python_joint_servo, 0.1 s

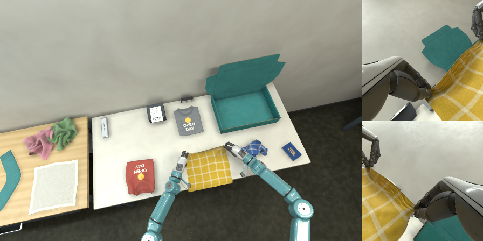R joints 112 34 -95 67 54 3 38, 840 -119 94, 63 44 -64, 53 36 77, 0, tips 14 40 125, 22 50 126, 3 46 125. L joints 102 35 -78 74 22 -12 58, 840 130 94, 68 -35 -64, -57 29 -77, 0, tips 15 -39 125, 21 -50 126, 4 -48 126. Torso joints 73. Base. Camera 483 162 1344, 43 -3 -90, -18 -98 -5
right.servo_j([1.954, 0.585, -1.655, 1.167, 0.940, 0.044, 0.663])
right.gripper.move(0.000)
right.move_thumb(0.014, 0.040, 0.125)
right.move_index(0.022, 0.050, 0.126)
right.move_middle(0.003, 0.046, 0.125)
left.servo_j([1.783, 0.607, -1.354, 1.287, 0.381, -0.216, 1.016])
left.gripper.move(0.000)
left.move_thumb(0.015, -0.039, 0.125)
left.move_index(0.021, -0.050, 0.126)
left.move_middle(0.004, -0.048, 0.126)
torso.move(0.073)
base.move(0.000, 0.000, 0.000)

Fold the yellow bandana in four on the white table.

right.servo_j([1.836, 0.643, -1.443, 1.293, 0.878, -0.062, 0.585])
right.move_thumb(0.016, 0.053, 0.121)
right.move_index(0.021, 0.043, 0.123)
right.move_middle(0.004, 0.043, 0.124)
left.servo_j([1.730, 0.654, -1.281, 1.398, 0.333, -0.271, 1.025])
left.move_thumb(0.016, -0.051, 0.122)
left.move_index(0.020, -0.043, 0.123)
left.move_middle(0.004, -0.044, 0.125)
